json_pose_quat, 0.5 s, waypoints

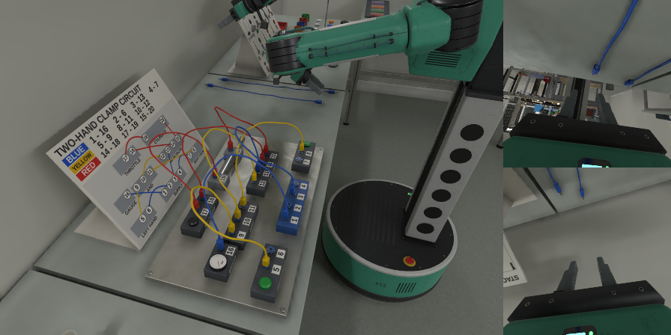R 796 -30 261, 80 3 -59, 0 100 5, 39. L 400 -4 69, -79 -5 -60, 7 -100 0, 38. Base. Camera 242 1204 684, 26 -72 -65, -94 -34 -1
{"right": {"position": [0.796, -0.030, 0.261], "rotation": [0.450, 0.012, 0.893, 0.023], "gripper": 0.039}, "left": {"position": [0.400, -0.004, 0.069], "rotation": [0.014, 0.895, 0.031, -0.445], "gripper": 0.038}, "base": [0.000, 0.000, 0.000]}

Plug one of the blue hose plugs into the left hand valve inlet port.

{"right": {"position": [0.803, -0.026, 0.262], "rotation": [0.455, -0.021, 0.890, 0.013]}, "left": {"position": [0.400, -0.012, 0.062], "rotation": [0.017, 0.891, 0.030, -0.453], "gripper": 0.040}}
